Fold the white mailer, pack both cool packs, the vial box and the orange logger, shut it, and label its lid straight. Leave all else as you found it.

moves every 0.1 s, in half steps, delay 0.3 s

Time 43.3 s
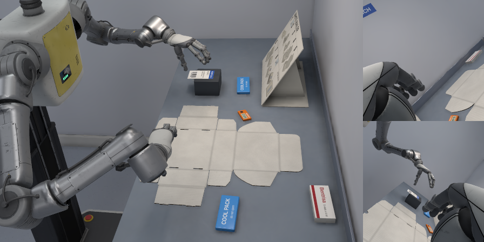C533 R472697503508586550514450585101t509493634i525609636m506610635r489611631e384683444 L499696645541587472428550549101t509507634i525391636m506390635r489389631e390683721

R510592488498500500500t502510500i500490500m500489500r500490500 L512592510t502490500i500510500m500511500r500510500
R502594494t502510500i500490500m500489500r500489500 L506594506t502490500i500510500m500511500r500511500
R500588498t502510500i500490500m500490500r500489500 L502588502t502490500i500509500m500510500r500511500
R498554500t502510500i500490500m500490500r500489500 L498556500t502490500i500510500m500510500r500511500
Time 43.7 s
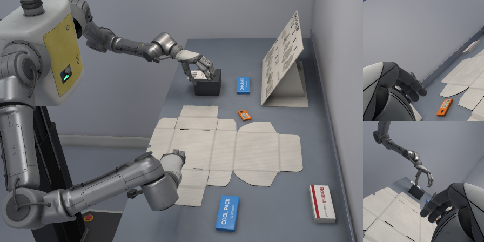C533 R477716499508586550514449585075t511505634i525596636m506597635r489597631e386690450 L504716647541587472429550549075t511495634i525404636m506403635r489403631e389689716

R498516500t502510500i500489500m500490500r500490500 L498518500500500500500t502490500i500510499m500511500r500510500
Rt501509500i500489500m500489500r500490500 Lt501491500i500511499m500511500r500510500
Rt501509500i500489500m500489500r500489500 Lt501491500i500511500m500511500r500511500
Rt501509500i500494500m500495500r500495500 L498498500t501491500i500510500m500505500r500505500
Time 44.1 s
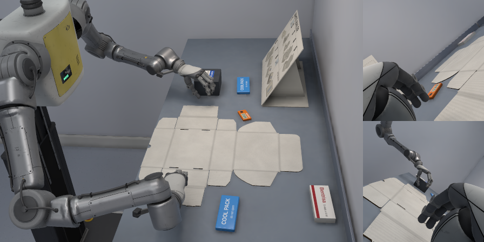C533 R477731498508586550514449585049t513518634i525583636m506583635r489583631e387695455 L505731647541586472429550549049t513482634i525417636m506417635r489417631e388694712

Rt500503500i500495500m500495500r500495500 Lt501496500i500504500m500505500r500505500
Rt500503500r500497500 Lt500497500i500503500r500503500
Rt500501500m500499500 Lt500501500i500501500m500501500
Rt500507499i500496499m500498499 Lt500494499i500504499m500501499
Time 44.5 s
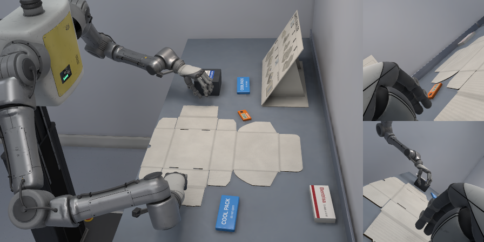C533 R477731498508587549514450585026t515529634i525571636m506572635r489572631e387695455 L505731647541586472429550549026t515471634i525430635m506428635r489428631e388694712

R498510502t500502500i500499500m500499500 L496508500t500498500i500501500m500501500
R498528504t500502500i500498500m500499500 L494528496t500497500i500501500m500501500
R498536506t500499500i500502500 L494536494t500494498i500504499m500503499
R498530506 L496530494t500499500i500499500m500501500
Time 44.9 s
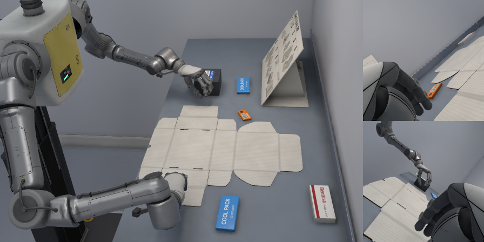C533 R477732498508587549514450585018t516534634i525567635m506569635r489569631e387695455 L505732647541586472429550549019t516467634i525433635m506431635r489431631e388695712

R498520506 L498520494t500502501m500499501
R498510506 L498510494m500498501
R500504508 L496504492
R500502512t500499501 L496502490
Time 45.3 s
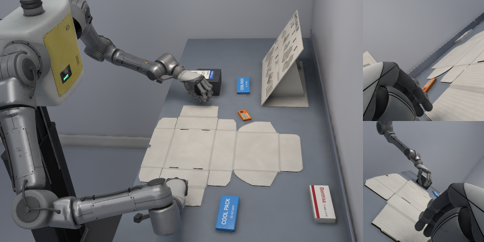C533 R477739500508587550514450585020t516533634i525569635m506569635r489569631e387698457 L505738646541586471429550549017t516466634i525433635m506432635r489431631e388697709

R500500514 L496500488
R500500514 L496500488t500502500
R500496512t499497501 L496496490t500503500
R500492510 L496492490
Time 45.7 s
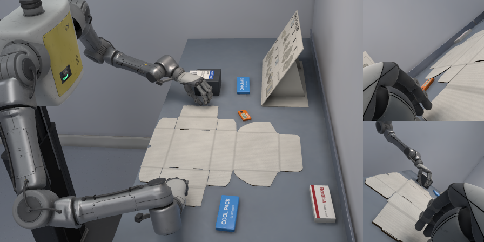C533 R477739501508587549514450585018t516534634i525569635m506569635r489569631e388698458 L504739644541586472429550549018t516466634i525432635m506431636r489431631e387698708

R502486510 L496484490
R502478512t501503499 L496476488t500498500
R500468514t501506499 L496466488t501495500
R500462516t502510498 L494460486t501493499
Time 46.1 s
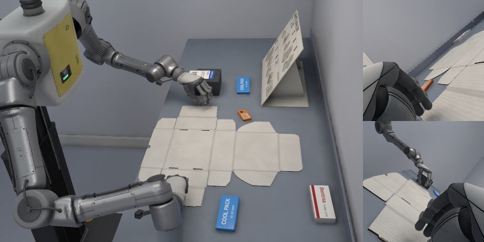C533 R478737503508587549515451586026t514527636i525569635m506569635r489569631e388698458 L504737643541587472429550549025t515472635i525432635m506431636r489431631e387700707

R500460518t503514498 L494460482t502490499
R502462522t503517497 L494462478t502489498
R501468528t503519496 L495466474t502488498
R503470532t504521496 L495470470t502487497
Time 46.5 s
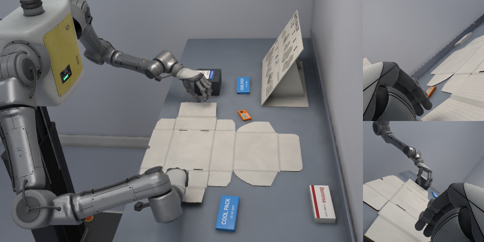C533 R478730505508587548515451586031t514521636i525569635m506569635r489569631e388697456 L503730641541587472429550550027t514474635i525432635m506431636r489431631e387699707

R503474536t504523495 L493474466t503486497e503524472
R505480540t504525495 L495480464t503486497
R505490540t504523495 L495488464t502490498
R503494538 L497492466t500497500
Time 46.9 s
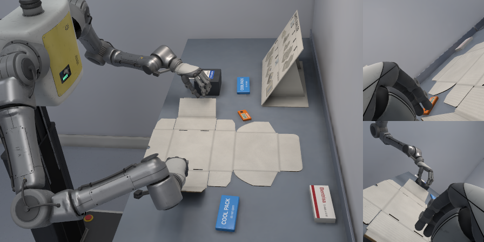C533 R479723509508588547515452586027t514526635i525569635m506569635r489569631e389695455 L502723636541587473429550550020t516468634i525432635m506431636r489431631e389701705

R501490528t499495502 L496488478t499505501
R498488516t498487503 L492490488t499508502
R496486504t498487503 L494486496t499508502
R496476496t499492502 L498476504
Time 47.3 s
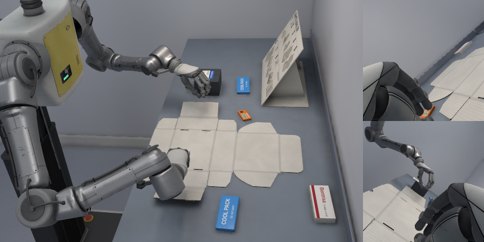C533 R480721516508587549515451586006t518546631i525569635m506569635r489569631e390697457 L502721629541587472429550549012t517460633i525432635m506431636r489431631e389706700

R476472495 L486472512500508500500
R436476505 L462478517500522500500
R406490518 L442486517498534498500
R395502530 L434492511498538498500
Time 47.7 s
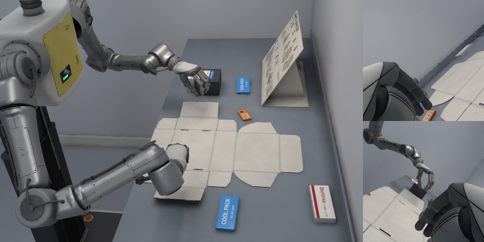C533 R479718516508587549515450585019t516533634i525569635m506569635r489569631e390696457 L501717629541586471429550549020t516467634i525432635m506431636r489431631e390705700

R405524536502498500500 L434500505498538500500
R423548536504498500500 L436508497498538502500
R449570531 L440512493498538502500
R475584523 L442514491500538502500
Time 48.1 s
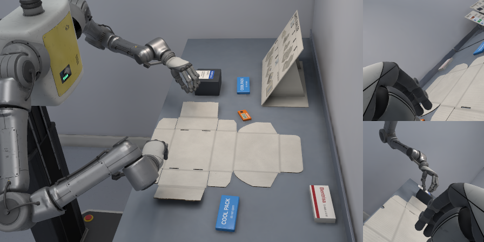C533 R460716521509587549514450586020t516533634i525569635m506569635r489569631e375696454 L489715632535586462443551565020t516467634i525432635m506431636r489431631e389686718

R492576516 L448516491500534502500
R498542508 L462518497500530500500
L472520501500526500500
L476524499500526502500
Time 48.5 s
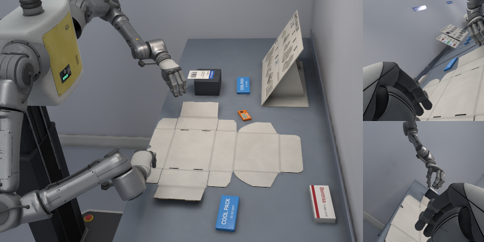C533 R452732527508586551514449585020t516533634i525569635m506569635r489569631e364701459 L477718629523586454462551577020t516467634i525432635m506431636r489431631e401657732

R496498498 L478538492498532502500
L484552490498538500500
L492562490500540502500
L496556490502534502500
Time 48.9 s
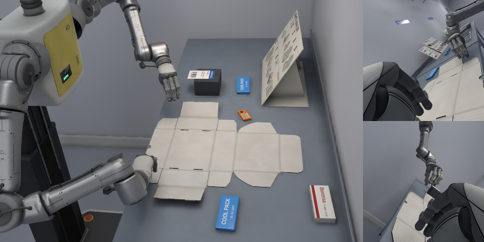C533 R452735527508586550514449585020t516533634i525569635m506569635r489569631e363703461 L470724629513585450480552583020t516467634i525432635m506431636r489431631e426637730

L498532492502520502500
hold
hold
hold
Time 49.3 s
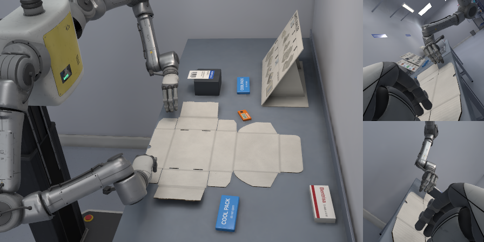C533 R452735527508586550514449585020t516533634i525569635m506569635r489569631e363703461 L469735627502586448498552586020t516467634i525432635m506431636r489431631e437641724

hold
R500500500 L500500500
R502500500 L500500498
hold
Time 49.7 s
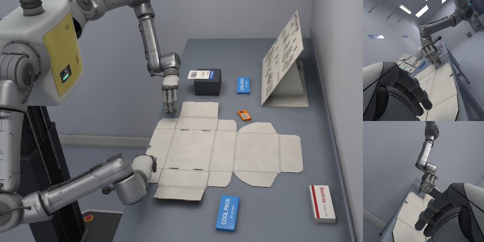C533 R451735527508586550514449585020t516533634i525569635m506569635r489569631e363703461 L469735627500586448499552586020t516467634i525432635m506431636r489431631e439642723

hold
hold
R498514500 L500514492
R498526500 L500526486
R500522502 L498522486
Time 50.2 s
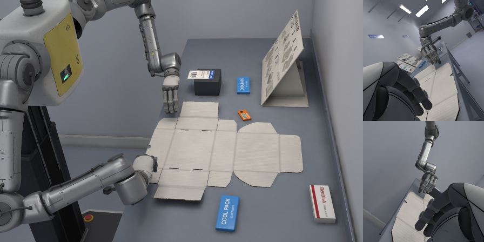C533 R452735527508586550514449585020t516533634i525569635m506569635r489569631e363703461 L469735626500586448499552586020t516467634i525432635m506431636r489431631e439642723

R500510504 L498508490
R500504508 L496502490
R500502512t500497500 L494502486
R500500514 L494502486t500502500
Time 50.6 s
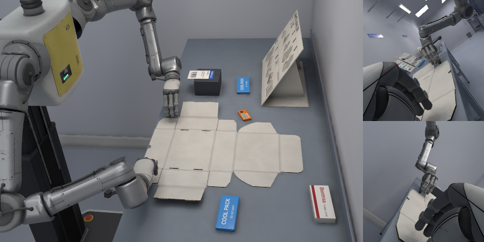C533 R452739527508586551514449585019t516534634i525569635m506569635r489569631e363704462 L470739624500586448499552586019t516466634i525432635m506431636r489431631e441646721

R500498514t499496501 L496498486t499503500
R500494512t499497501 L496494488
R500490510 L496490490
R502482510 L496482490
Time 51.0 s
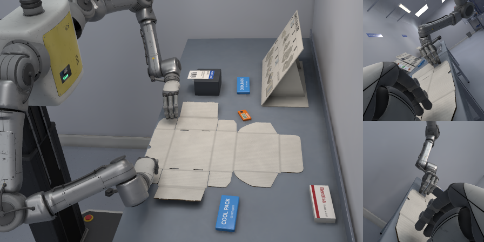C533 R452739529508586550514449585019t516534634i525569635m506569635r489569631e364705463 L469739622500586449499551586019t516466634i525432635m506431636r489431631e441647721

R500474512t501504499 L496470488t501496500
R498464514t501506499 L494462486t501494499
R498458516t502509498 L492458484t502491499
R502458522t502512498 L492456478t502488498
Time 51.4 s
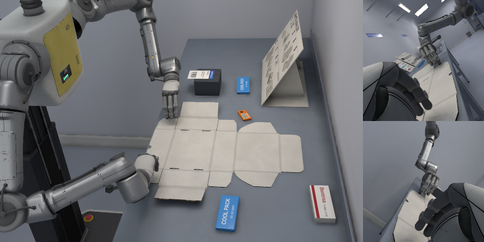C533 R453737531508586550514450585026t514526635i525569635m506569635r489569631e365705463 L469737621500586449499551586026t515473635i525432635m506431636r489431631e441646721

R503462526t502514498 L493460472t502486498
R503468530t503516497 L493466470t503484497
R503474530t503517497 L493474470t503483497
R501484526t503517497 L493484474t503482496
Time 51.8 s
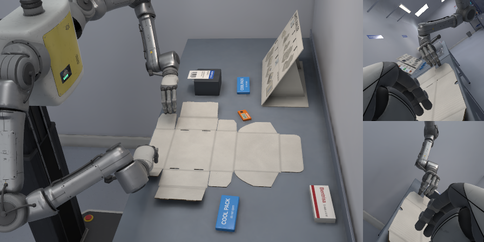C533 R453728534508587549514450585029t514524635i525569635m506569635r489569631e367703461 L468728618501586450499550586029t514476636i525432635m506431636r489431631e440640722

R500492516t503514497 L494492482t503485497
R494488494 L498486506496500500500
R491482472t500501500 L501480530t500500501
R487506450t499493502 L505506550t499507502
